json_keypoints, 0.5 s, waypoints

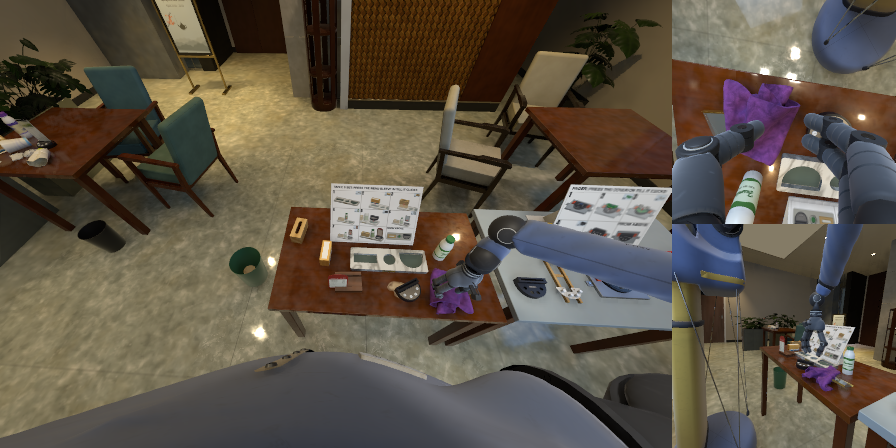R 467 -407 901, 0 -1 -100, -12 99 -1, 50, tips 0 -37 176, 15 36 178, -15 36 178. Base. Camera 128 -4 1742, 60 5 -80, 8 -100 -1
{"arm": {"points": [467.7, -406.2, 1020.5, 471.3, -442.4, 900.8, 463.1, -372.4, 900.2], "thumb": [0.0, -37.4, 176.2], "index": [15.2, 35.5, 178.0], "middle": [-15.2, 35.7, 177.8]}, "base": [0.0, 0.0, 0.000]}

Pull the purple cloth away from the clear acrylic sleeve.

{"arm": {"points": [468.8, -387.4, 988.6, 466.5, -425.0, 871.2, 467.5, -368.6, 866.8], "thumb": [0.0, -32.0, 175.2], "index": [15.2, 30.8, 177.0], "middle": [-15.2, 31.0, 176.8]}}
